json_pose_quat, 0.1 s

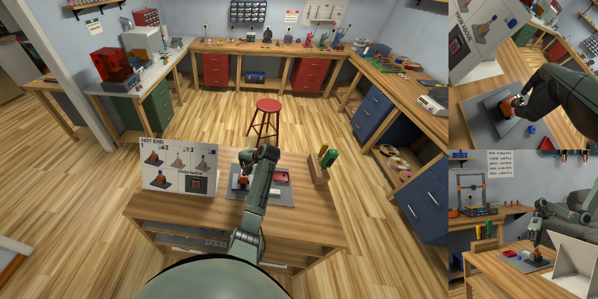R 658 -222 137, 0 -1 -100, 97 25 0, 18, tips 19 30 149, 20 82 150, 8 52 89, -13 48 80. Base. Camera 110 -14 865, 69 -12 -71, -17 -98 0
{"arm": {"position": [0.658, -0.222, 0.137], "rotation": [0.002, 0.614, 0.789, -0.002], "gripper": 0.018, "thumb": [0.019, 0.030, 0.149], "index": [0.020, 0.082, 0.150], "middle": [0.008, 0.052, 0.089], "ring": [-0.013, 0.048, 0.080]}, "base": [0.000, 0.000, 0.000]}

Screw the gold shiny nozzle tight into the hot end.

{"arm": {"position": [0.658, -0.221, 0.138], "rotation": [0.000, 0.471, 0.882, 0.002], "middle": [0.008, 0.053, 0.090]}}
